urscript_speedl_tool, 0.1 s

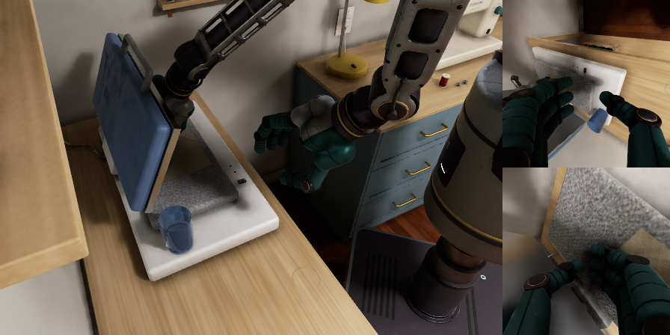R -327 724 937, -52 81 26, 74 58 -34, 16, tips 0 -24 232, 37 21 235, 0 21 235, -37 20 234. L 68 609 665, -48 79 38, 37 58 -72, 60, tips 0 46 232, 37 -42 235, 0 -43 234, -37 -43 234. Camera 1625, 0 69 72, 100 1 0

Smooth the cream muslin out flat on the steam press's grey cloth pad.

speedl(in_tool([0.038, -0.025, -0.078, 0.01, -0.02, -0.05]), a=5) # right
rq_move(231) # right
set_thumb([0.000, 0.000, 0.000]) # right
set_index([0.000, -0.020, 0.006]) # right
set_middle([0.000, 0.000, 0.000]) # right
set_ring([0.000, 0.000, 0.000]) # right
speedl(in_tool([-0.001, -0.001, 0.004, 0.00, 0.00, 0.00]), a=5) # left
rq_move(178) # left
set_thumb([0.000, 0.000, 0.000]) # left
set_index([0.000, 0.000, 0.000]) # left
set_middle([0.000, 0.000, 0.000]) # left
set_ring([0.000, 0.000, 0.000]) # left
